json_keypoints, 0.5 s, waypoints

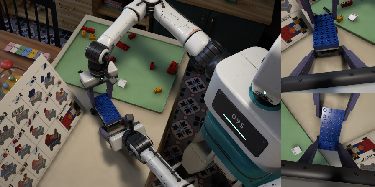R 370 -432 82, 0 0 -100, 100 -2 0, 63. L 372 -331 21, -1 -77 -64, -100 1 0, 89. Base. Camera 658 230 1110, -34 -48 -81, -85 52 5
{"right": {"points": [370.6, -432.0, 201.8, 329.2, -430.8, 81.8, 411.7, -432.3, 81.7]}, "left": {"points": [372.9, -238.8, 97.7, 317.3, -330.4, 20.7, 426.7, -331.4, 20.8]}, "base": [0.0, 0.0, 0.000]}

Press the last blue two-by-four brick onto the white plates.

{"right": {"points": [368.0, -430.8, 199.7, 331.9, -430.3, 79.6, 404.4, -431.6, 79.7]}, "left": {"points": [372.9, -238.4, 97.4, 322.3, -329.6, 20.0, 422.0, -330.7, 20.2]}, "base": [-0.2, 0.0, 0.000]}
